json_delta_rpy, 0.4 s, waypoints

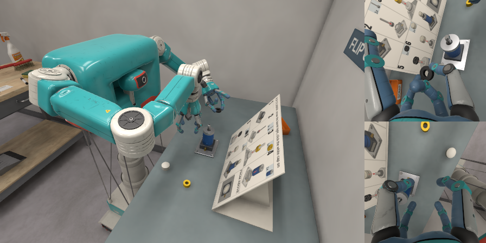R 369 -9 1025, 1 0 -100, -92 39 -1, 62, tips 0 -37 123, 38 0 123, 0 38 123, -38 0 123. L 429 177 1022, 62 -45 -64, -58 -82 2, 25, tips 0 20 125, 98 0 106, 0 -19 126, 17 0 79. Base. Camera 611 -556 1481, -36 73 -58, 90 44 0

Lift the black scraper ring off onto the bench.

{"right": {"position": {"x": 33.7, "y": 56.1, "z": 12.1}, "rotation": {"roll": 0.3, "pitch": 0.0, "yaw": -21.7}, "thumb": {"thumb_x": 0.0, "thumb_y": -0.1, "thumb_z": 0.0}, "index": {"index_x": 0.1, "index_y": 0.0, "index_z": -0.1}, "middle": {"middle_x": 0.0, "middle_y": -0.6, "middle_z": -0.1}, "ring": {"ring_x": -0.1, "ring_y": 0.0, "ring_z": -0.1}}, "left": {"position": {"x": 7.7, "y": 84.2, "z": -83.4}, "rotation": {"roll": 0.1, "pitch": -0.4, "yaw": 2.6}, "grip": 0.08, "thumb": {"thumb_x": 0.0, "thumb_y": -4.8, "thumb_z": -1.6}, "index": {"index_x": -0.1, "index_y": 0.0, "index_z": -0.3}, "middle": {"middle_x": 0.0, "middle_y": 6.7, "middle_z": -2.1}, "ring": {"ring_x": -0.1, "ring_y": 0.0, "ring_z": 0.6}}, "base": {"forward": 0.2, "left": 0.0, "turn_left": 0.0}}
